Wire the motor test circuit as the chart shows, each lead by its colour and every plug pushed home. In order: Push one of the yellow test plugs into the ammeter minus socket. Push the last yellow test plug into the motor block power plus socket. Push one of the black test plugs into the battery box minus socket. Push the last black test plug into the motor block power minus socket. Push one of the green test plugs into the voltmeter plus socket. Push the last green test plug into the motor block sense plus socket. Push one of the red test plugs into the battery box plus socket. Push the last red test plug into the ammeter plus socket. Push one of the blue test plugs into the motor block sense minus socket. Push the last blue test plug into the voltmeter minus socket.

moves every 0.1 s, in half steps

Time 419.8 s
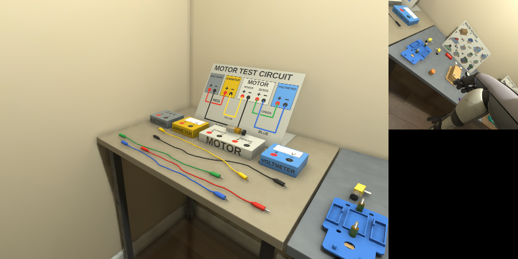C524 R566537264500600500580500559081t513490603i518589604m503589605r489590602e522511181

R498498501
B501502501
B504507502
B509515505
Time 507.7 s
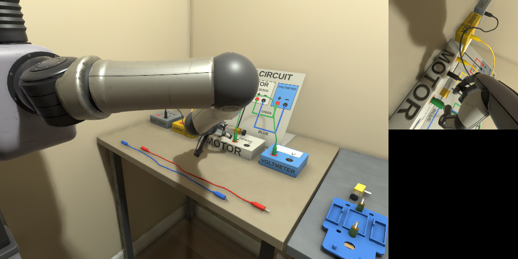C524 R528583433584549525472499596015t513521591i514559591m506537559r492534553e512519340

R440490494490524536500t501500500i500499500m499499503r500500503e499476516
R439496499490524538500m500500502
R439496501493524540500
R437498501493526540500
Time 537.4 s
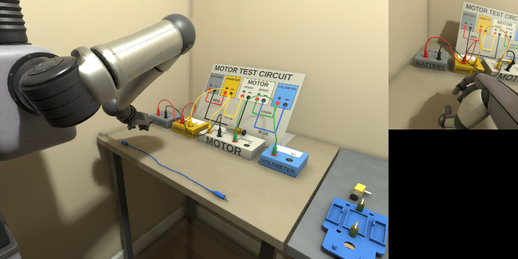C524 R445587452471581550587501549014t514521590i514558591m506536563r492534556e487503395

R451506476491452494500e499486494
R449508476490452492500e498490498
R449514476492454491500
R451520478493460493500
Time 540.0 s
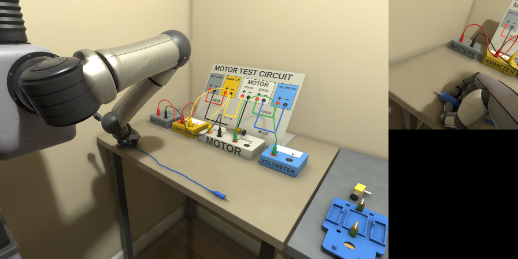C524 R434602447461586532564500577008t515524590i515553591m506536563r492534556e485511401

Ri501496501
Rt499503500i500496500
Rt500503500i500495500
Rt500499500i500499500
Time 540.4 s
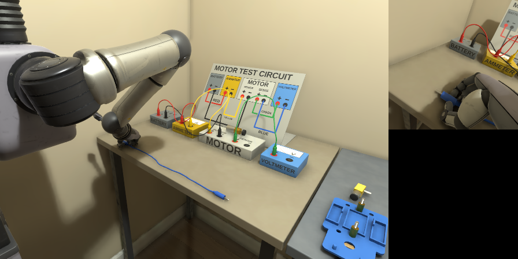C524 R434602447461586532564500577004t515526590i515548592m506536563r492534556e485511401

R498500498t500504498i501495497m500500499r500500499
Rt501510495i502491494m500500497r500500497
Rt501512494i502490493
R498496500t501507497i501494497m500500497
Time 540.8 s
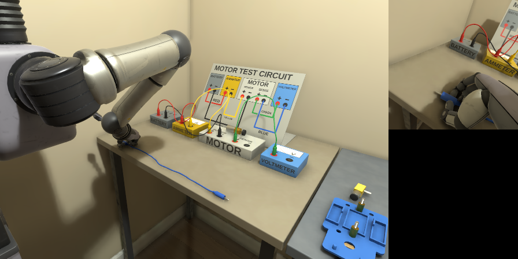C524 R434602447461586532564500577002t515527589i516547591m506536561r492534554e485511401

R500484500t501504499i500496498m500500497r500500498
R504470501500500498500r500500498
R515456505494500491500m500500497r500500498
R526448510487498482500r500500498
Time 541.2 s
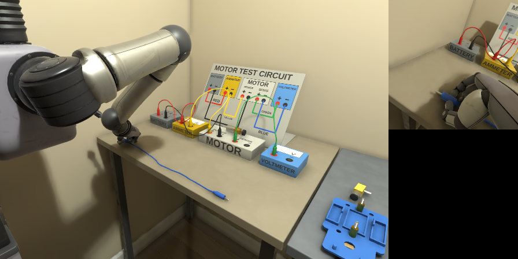C524 R434599447462587532564500577002t515527590i516547591m506537558r492534551e485507400

R537446512479498473500t500507498i501494498m500500497r500500498
R546452510472496468500
R553460503469494465500m500500498r500500498
R560466496469494463500
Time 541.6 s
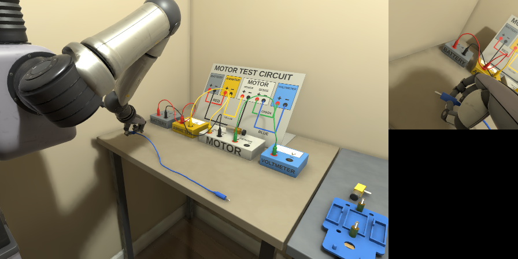C524 R442591448477596518562500579002t514528590i516547592m506537554r492534549e478491397

R563472489471492460500e445432485
R566478484471490460500i501493496m500501499r500501499
R570484482471488460500
R572486479471486460500
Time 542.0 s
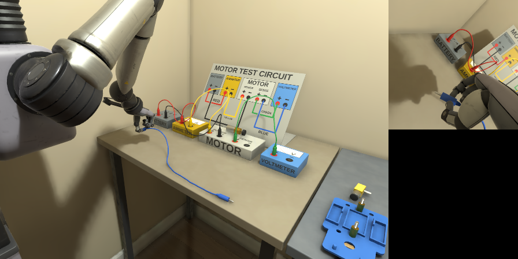C524 R453587446496600503558499581002t514528590i516547592m506537553r492535548e469481395

R571490477473486460500
R571490475475484460500t502506497r499501499
R572490473477482459500
R576488472477478461500
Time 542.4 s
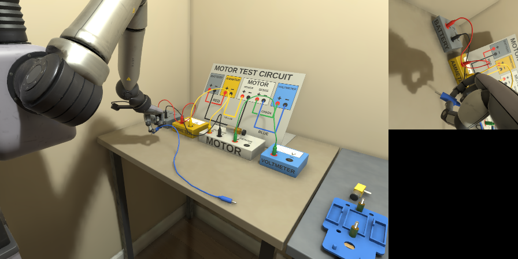C524 R467585442523597488549499587002t515527590i516547592m506538553r491536547e462477394

R576488470479476461500
R578488470481474461500i501494497e503496493
R578488470483472462500t501507497i501493497e525500490
R580488470485470462500i501494497e530502489
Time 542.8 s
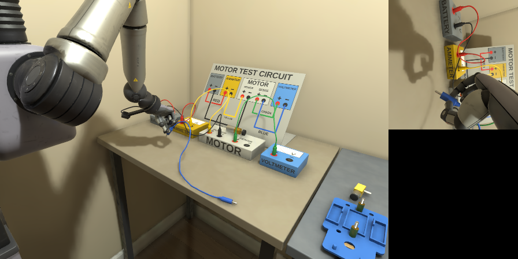C524 R481583437546587483536500593002t515527590i516547592m506538553r491536547e462476393

R582488467488468464500
R582490467492466465500
R582488467494464467500
R582490469494462468500
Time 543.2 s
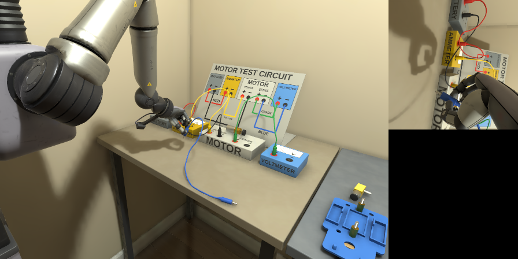C524 R494581433563576488520500598002t515527590i516547592m506538553r491536547e467476391

R582490469497460472500
R580490470497458474500
R578488470500458476500
R576488470502456477500
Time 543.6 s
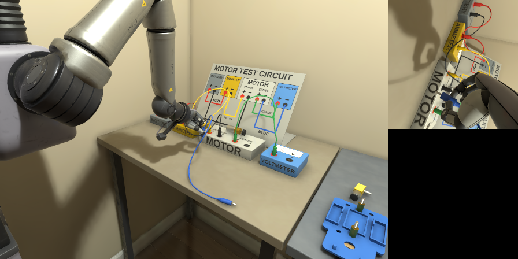C524 R510579428577563505493500600002t515527590i516547592m506538553r491536547e476477386

R574488471504454479500e573512432
R572488471505452481500e572514424
R572490473503452485500t500508496i501492495e567516421
R573490477504452487500t501509496i502491495
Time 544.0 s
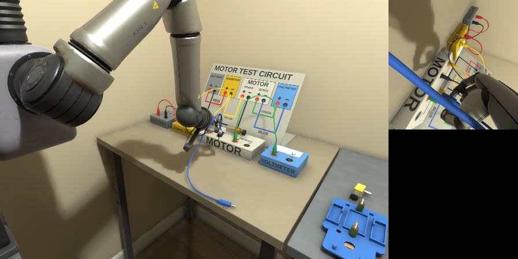C524 R523577424579554528467499594002t515528590i515547592m506538553r491536547e488479374

R572490483504452489500t501511495i502490494
R571490490504450489500t501512494i502489493
R569490500505450491500t502514493i501487492
R565492513503452493500t502514492i500487491
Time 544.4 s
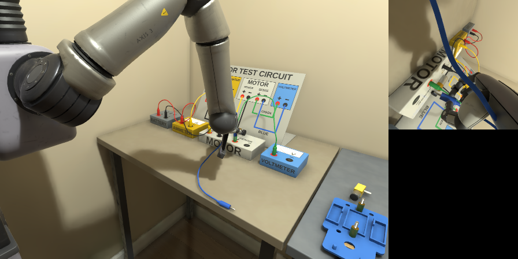C524 R535575423571548551442499582002t514528590i517547592m506538553r491536547e496484364

R561500522501456496500t502510495i500490494
R553512527499462496500t501506497i501494497
R539526524500474498500
R524534520
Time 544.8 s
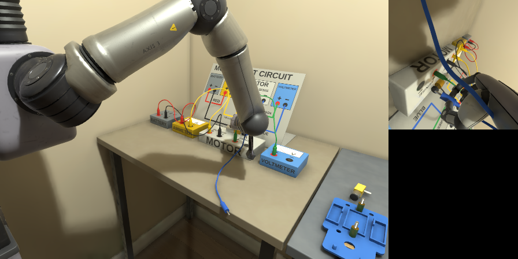C524 R545576428559547566425500567002t515528590i516547592m506538553r491536547e501492366

R510526512
hold
hold
hold
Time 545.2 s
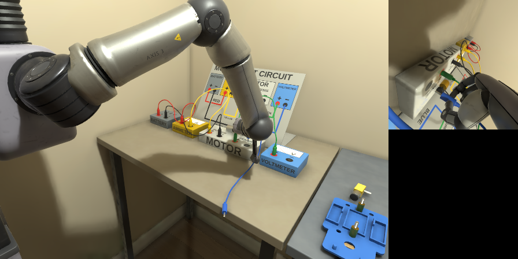C524 R546580429558547567424500565002t515528590i516547592m506538553r491536547e503496367

hold
hold
hold
hold
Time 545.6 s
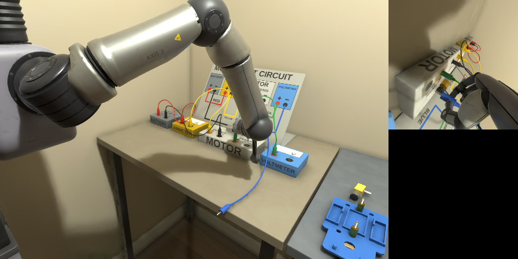C524 R546580429558547567424500565002t515528590i516547592m506538553r491536547e503496367

hold
hold
R496508501
R494516501
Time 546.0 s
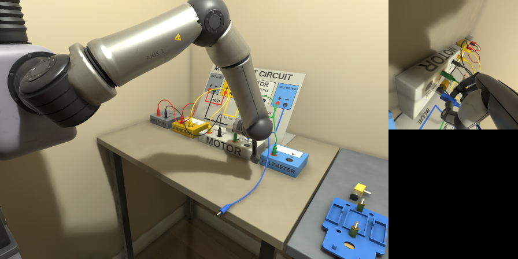C524 R546580429558547567424500565002t515528590i516547592m506538553r491536547e503496367

R494520501
R496516501
R496512501
R496512501
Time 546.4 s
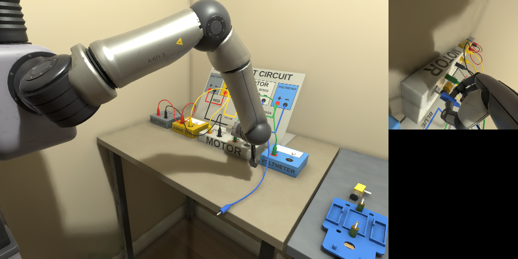C524 R546583429558547567424500565002t515528590i516547592m506538553r491536547e503498368

R498512500
R498512500
hold
Rt501508496i501492495
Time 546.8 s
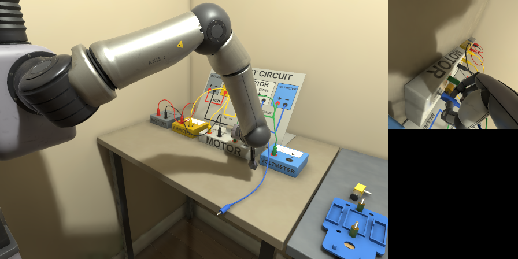C524 R546585430558546567424500565002t514528590i516547592m506538553r491536547e504500368

Rt502509496i502491495
Rt502511495i502490494
Rt502512494i502488493
Rt502514493i500487491
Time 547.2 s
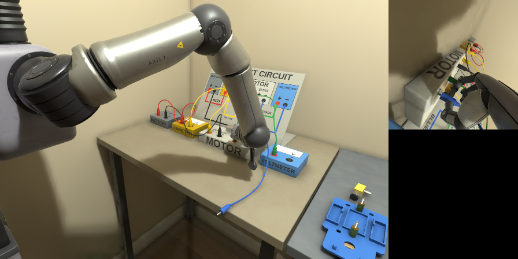C524 R545585430558546567424500565002t515527590i519547592m506538553r491536547e504500369

R500502498t502515492i500486490
Rt503512494i501488492
Rt503509496i502492495m500500499
R498506500t503510495i502491494
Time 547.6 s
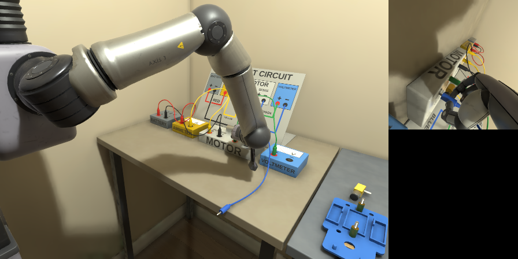C524 R546586429558546567424500565002t514528590i516547592m506538553r491536547e504500369

R502514498
R501524496t503512494i501489492
R501526496t503514493i501487491
R502524498t503516492i502485490
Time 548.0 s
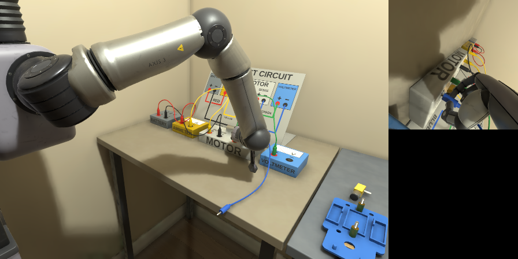C524 R546587429558546567424500565002t514528590i515547592m506537552r491536547e505502369

R502520500t504517490i504484489
R500516498t504519489i504482487
R500518498t505519489
hold
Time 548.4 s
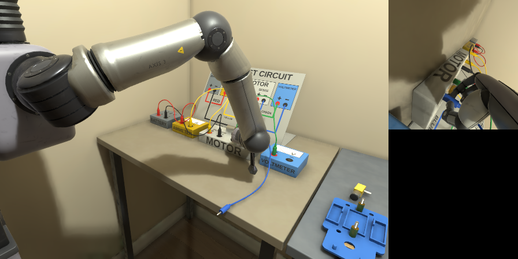C524 R546588429558546568424500565002t513528590i515547592m506537552r491536547e505503369

hold
Rt504518489
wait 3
R500508500
R500502500t503514493i503485490
R500500500t501505498i501494497
